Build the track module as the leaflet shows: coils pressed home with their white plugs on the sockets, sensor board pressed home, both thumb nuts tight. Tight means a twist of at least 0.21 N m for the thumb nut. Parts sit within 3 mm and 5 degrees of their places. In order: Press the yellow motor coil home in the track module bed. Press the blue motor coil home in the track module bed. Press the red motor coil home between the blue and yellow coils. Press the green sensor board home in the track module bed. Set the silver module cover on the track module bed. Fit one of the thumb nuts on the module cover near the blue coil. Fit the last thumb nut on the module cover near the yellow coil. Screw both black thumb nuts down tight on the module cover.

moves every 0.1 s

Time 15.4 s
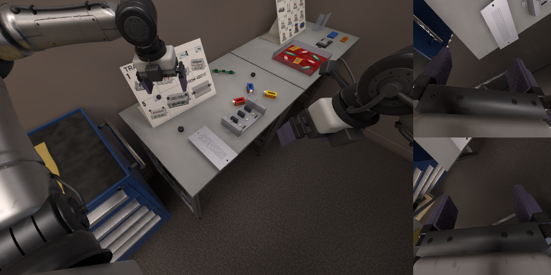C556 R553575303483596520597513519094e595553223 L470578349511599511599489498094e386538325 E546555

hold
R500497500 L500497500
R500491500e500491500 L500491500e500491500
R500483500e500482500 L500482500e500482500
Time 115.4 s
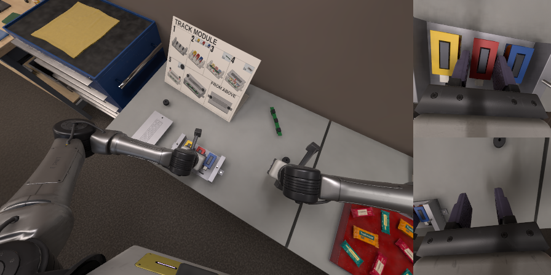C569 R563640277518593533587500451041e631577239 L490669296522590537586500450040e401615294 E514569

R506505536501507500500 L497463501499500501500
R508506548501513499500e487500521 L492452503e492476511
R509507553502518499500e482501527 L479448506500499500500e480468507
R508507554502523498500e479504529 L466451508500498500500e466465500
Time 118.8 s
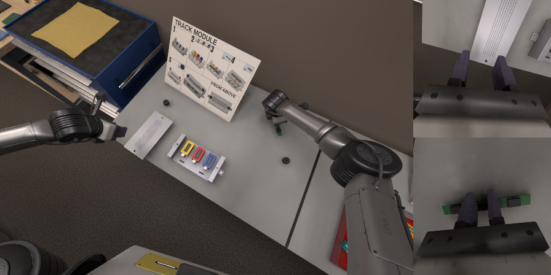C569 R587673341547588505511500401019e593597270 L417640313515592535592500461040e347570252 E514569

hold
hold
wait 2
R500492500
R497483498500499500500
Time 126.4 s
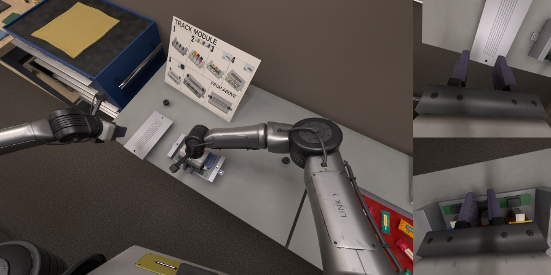C569 R482669281477588460414500551019e564592282 L417640313515592535592500461040e347570252 E514569

hold
hold
hold
hold
R500497500 L500501502500500500540
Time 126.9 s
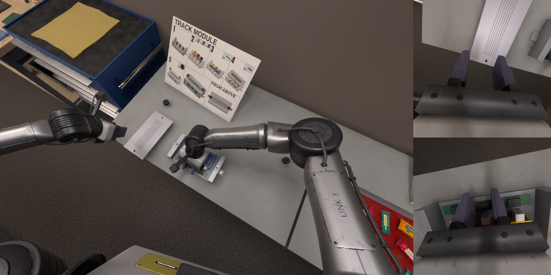C569 R482669281477589460414500551030e564592282 L417640313515592535592500461040e347570252 E514569

R500488500 L500504506499501498540
R501476500500502500500 L500508511495503495540
R503462500500505500500 L501512515488505489540
R508454500500510500500 L502513516483507484540
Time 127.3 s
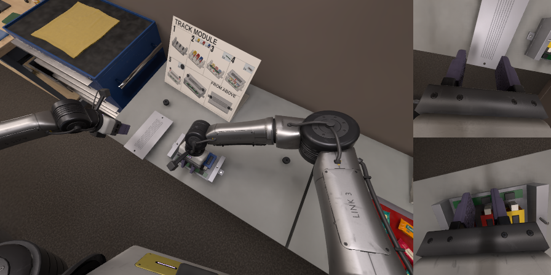C569 R483657281474589461417500555030e567586283 L417644318528593522589484457056e348571254 E514569

R515457500501516500500 L502511515481509480539
R520463498501521500510 L503510513480510479500
R526470497500526499500e537467491 L503510512478510477500
R531475497500530499500 L504509512476511476500
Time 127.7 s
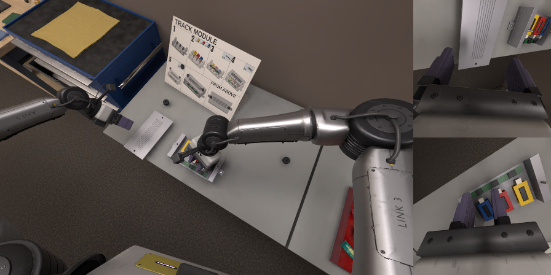C569 R492642280464589474440500580032e582572281 L418648323557581488570444457090e352577263 E514569

R535481498500532499500 L504509513475511475500
R537487497500534499500 L503510513476511476500
R537492497500535498500 L502511513480509480500
R537495497500536498500 L502512512484507486500
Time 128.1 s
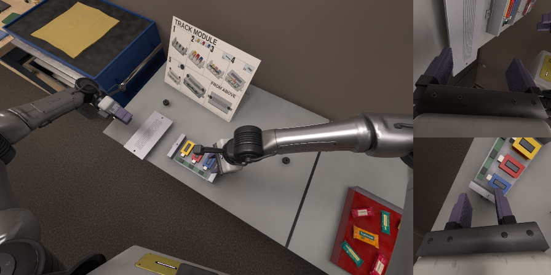C569 R508636279458590495487499599040e599561273 L419653329575549456541413472090e364590278 E514569

R537497497500536498500 L502513508490504492500
R538499497499536498500 L502511504495502497500
R538501497499535499500 L500507501
R539501497499535499500e533510468 L499503500500500500500
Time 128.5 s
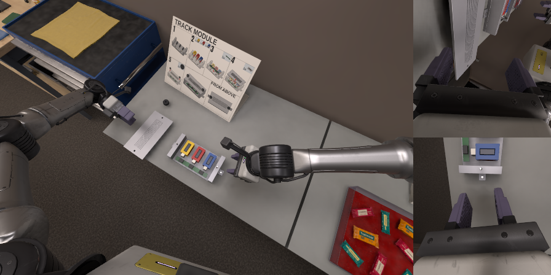C569 R525636278462591516539500592040e615563260 L419656331576542451535409477090e372597284 E514569

R542500496499535498500
R544500496499533498500 L500500500
R546502495499531499500
R548503494499528499500e527504457
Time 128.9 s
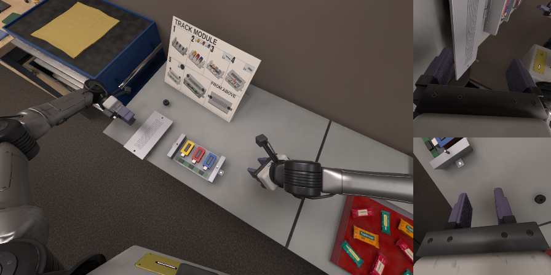C569 R544636276475592530578500563040e629567244 L419656331576542451535409477090e372597283 E514569

R546504494499521499500
R541506495499514499500
R530507496500507499500
R517507497500503499500
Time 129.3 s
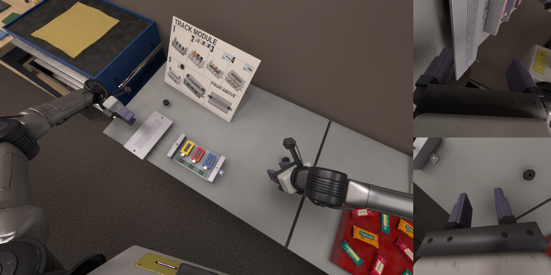C569 R560639274482593533588500548040e637568227 L419657331576542451535409477090e372597284 E514569

R507505499
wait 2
R500500500
hold
R500500500 L501504500
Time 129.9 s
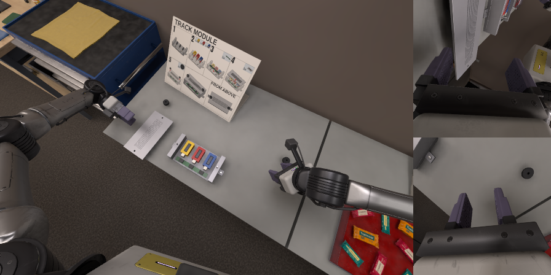C569 R561640274483593533588499548040e638569225 L419657331576542451535409477090e372597283 E514569

L501510499
L506517496
L511520493
L517515489
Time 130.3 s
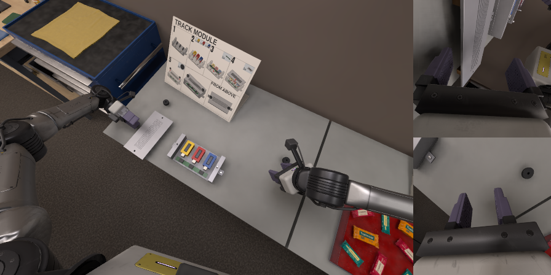C569 R561640274483593533588499548040e638569225 L423664329576542451535409477090e374600284 E514569

L520506486
L516501489
L510500493
L505500497
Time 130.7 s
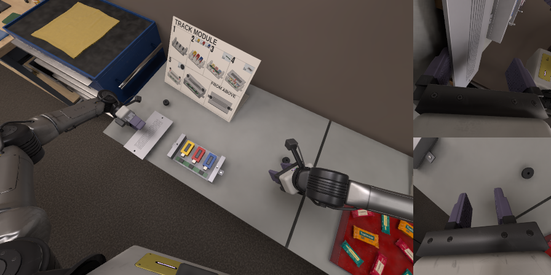C569 R561640274483593533588499548040e638569225 L429664325576542451535409477090e373601282 E514569

hold
hold
L500499500499500500460
L500499500499500500460
L500500500500500500460
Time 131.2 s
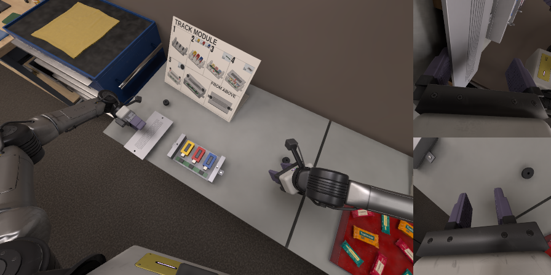C569 R561640274483593533588499548040e638569225 L429664324576542450535409478089e373601282 E514569

hold
L500500500500500500460
L500499500500500500460
L500500500500500500460
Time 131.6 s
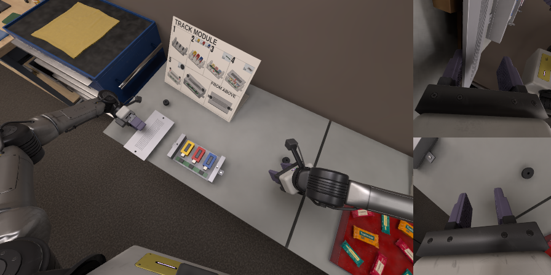C569 R561640274483593533588499548040e638569225 L429664324576542450535409477053e373601282 E514569

L500500500500500500460
L500500500500500500460
L500499500500500500461
hold
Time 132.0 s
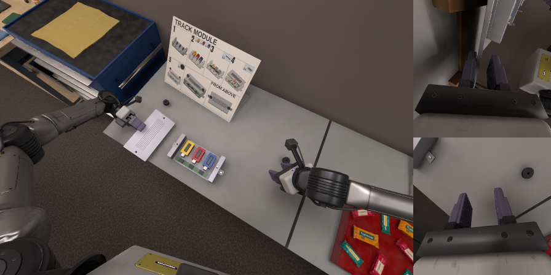C569 R561640274483593533588499548040e638569225 L429664324576542450535409477017e373601282 E514569

hold
L500500501
hold
L500499501500500500500
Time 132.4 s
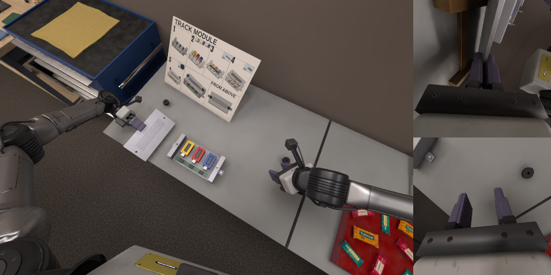C569 R561640274483593533588499548040e638569225 L429665324576542451535409477005e373601282 E514569

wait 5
L499499500
hold
hold
hold
L500492500
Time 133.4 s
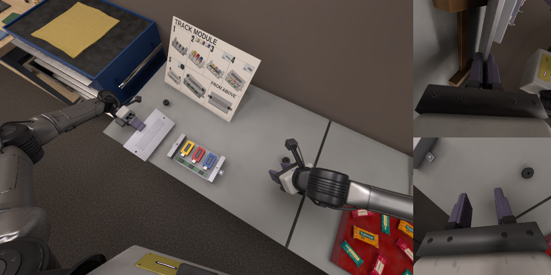C569 R561640274483593533588499548040e638569225 L429664324576542451536409477005e372600282 E514569

L501483500500499500500
L507471496499495499500
L515463490498490497500
L525467483498483495500
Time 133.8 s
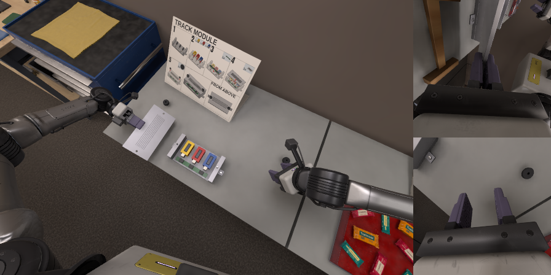C569 R561640274483593533588499548040e638569225 L434652322582541459536409482005e366594278 E514569

L532477478497477493500
L535487476497473491500
L534494477498471490500
L530498480499471491500
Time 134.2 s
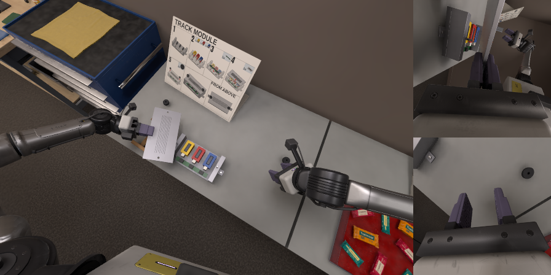C569 R561640274483593533588499548040e638569225 L449647312596529495529404498005e357591266 E514569

L526500483499473492500
L522501486500477493500e496513483
L517502489501482495500e498517484
L514502491501485496500e500523481
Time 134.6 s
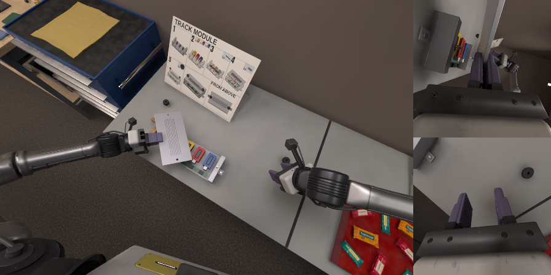C569 R561639274483593533588499548040e638569225 L457647307594521527521402505005e354595258 E514569

L513502491501486495500
L513502490501486495500
L514503489502486495500
L514502489503485496500
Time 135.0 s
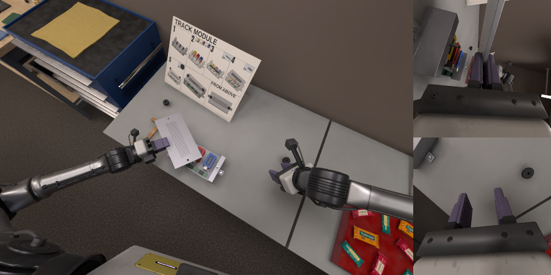C569 R561639274483593533588499548040e638569225 L463649303587515546513401507005e357612243 E514569

L514502489503484496500
L514503489502483495500
L517503487503482495500
L519503485504481495500
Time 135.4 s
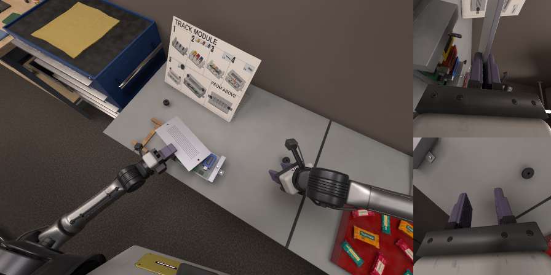C569 R561639274483593533588499548040e638569225 L470650298573509568506400506005e375637213 E514569

L522504483504481495500
L527507479505481496500
L529508477504483497500
L526510479503489497500
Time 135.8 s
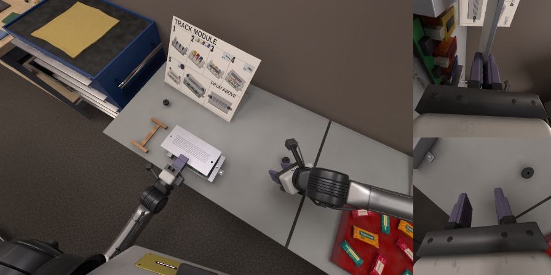C569 R561639274483593533588499548040e638569225 L481654289553502585501400501005e410647182 E514569

L518509485502495498500
L508507494
L503505498
L501503500
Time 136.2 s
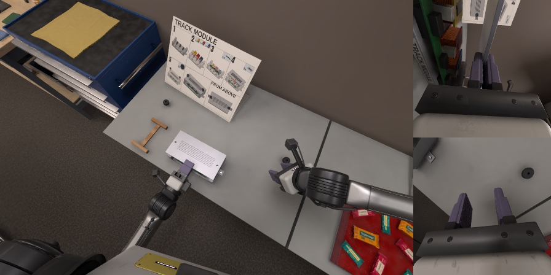C569 R561639274483593533588499548040e638569225 L484657286551500586500400500005e419647176 E514569

hold
L500500500
hold
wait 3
L500500501501500499500
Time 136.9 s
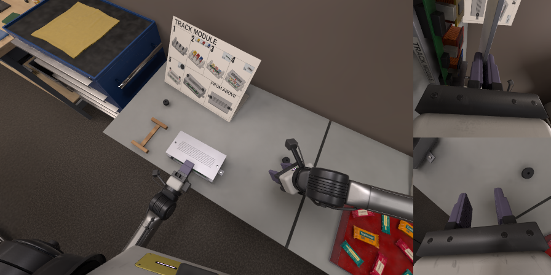C569 R561639274483593533588499548040e638569225 L484657285551500586500400500005e418647177 E514569

L501502502
L501504501
L500505500501500500500
L500505500
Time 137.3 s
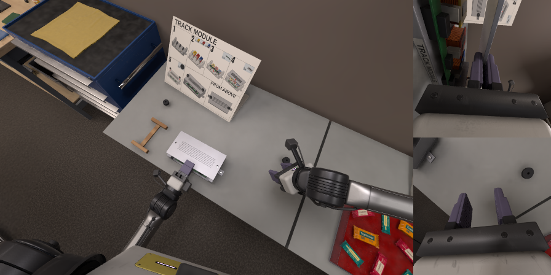C569 R561639274483593533588499548040e638569225 L484659286551500586500400500005e418647177 E514569

L500505501
L500504501
L500504500
L500505500
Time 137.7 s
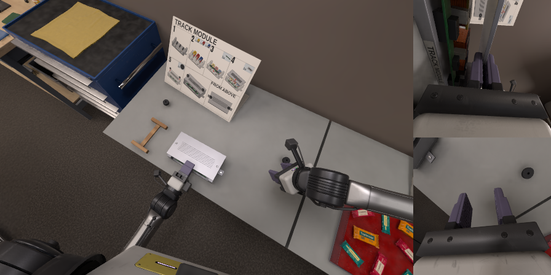C569 R561639274483593533588499548040e638569225 L484661286551500586500400500005e418647178 E514569

L500505500
L500504501
L500504501
L500505500
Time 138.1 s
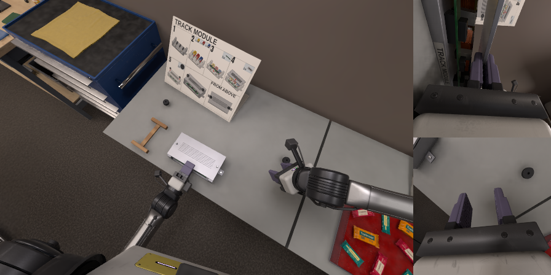C569 R561639274483593533588499548040e638569225 L484664286551499586500400500005e418648179 E514569

hold
L500499500
hold
hold
